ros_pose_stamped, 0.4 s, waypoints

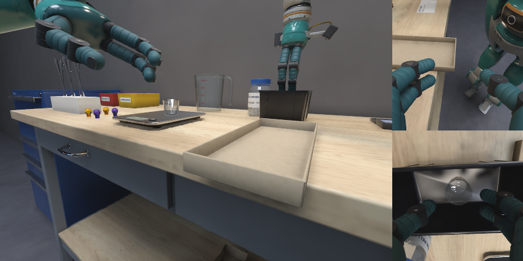R 620 -341 96, 0 0 -100, -71 71 0, 55, tips 0 -37 146, 12 35 147, -12 36 146. L 419 26 116, -61 -62 -50, -71 70 0, 56, tips 0 37 146, 12 -36 147, -12 -36 147. Camera 188 -17 85, 96 -17 -22, -18 -98 0
right_pose: {position: {x: 0.6203, y: -0.3413, z: 0.0961}, orientation: {x: 0.384, y: -0.924, z: 0.001, w: 0.001}}
right_gripper: {position: 0.0550}
right_thumb: {thumb_x: 0.0000, thumb_y: -0.0365, thumb_z: 0.1455}
right_index: {index_x: 0.0115, index_y: 0.0355, index_z: 0.1465}
right_middle: {middle_x: -0.0115, middle_y: 0.0357, middle_z: 0.1464}
left_pose: {position: {x: 0.4185, y: 0.0258, z: 0.1164}, orientation: {x: 0.333, y: -0.800, z: 0.195, w: 0.460}}
left_gripper: {position: 0.0557}
left_thumb: {thumb_x: 0.0000, thumb_y: 0.0369, thumb_z: 0.1455}
left_index: {index_x: 0.0115, index_y: -0.0358, index_z: 0.1465}
left_middle: {middle_x: -0.0115, middle_y: -0.0360, middle_z: 0.1467}

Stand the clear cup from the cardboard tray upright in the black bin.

right_pose: {position: {x: 0.5999, y: -0.3194, z: 0.1621}, orientation: {x: 0.387, y: -0.922, z: -0.003, w: 0.000}}
right_gripper: {position: 0.0547}
right_thumb: {thumb_x: 0.0000, thumb_y: -0.0368, thumb_z: 0.1456}
right_index: {index_x: 0.0115, index_y: 0.0356, index_z: 0.1465}
right_middle: {middle_x: -0.0115, middle_y: 0.0364, middle_z: 0.1465}
left_pose: {position: {x: 0.4182, y: 0.0254, z: 0.1166}, orientation: {x: 0.333, y: -0.800, z: 0.195, w: 0.460}}
left_gripper: {position: 0.0559}
left_thumb: {thumb_x: 0.0000, thumb_y: 0.0371, thumb_z: 0.1455}
left_index: {index_x: 0.0115, index_y: -0.0354, index_z: 0.1465}
left_middle: {middle_x: -0.0115, middle_y: -0.0358, middle_z: 0.1467}
